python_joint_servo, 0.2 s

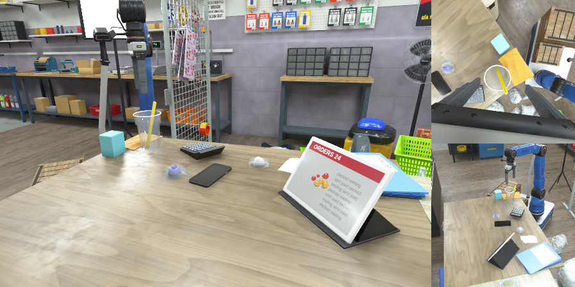R joints 101 2 80 0 98 -101, 171 -601 241, 0 0 -100, 0 100 0, 128. Camera 18 -1707 387, 36 87 -33, 92 -39 -2
arm.servo_j([1.758, 0.031, 1.393, 0.000, 1.716, -1.758])
arm.gripper.move(0.128)

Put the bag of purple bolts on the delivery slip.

arm.servo_j([1.758, 0.032, 1.392, -0.001, 1.717, -1.758])
